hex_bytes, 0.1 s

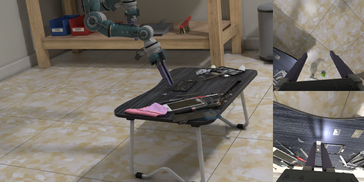R 68 578 1813, 33 93 -17, 47 -1 88, 15. L -70 448 2216, 0 100 0, -30 0 95, 80. Camera 608, -4 31 95, 99 12 0

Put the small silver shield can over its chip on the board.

7B0816845800800800DDD800800800800800800000
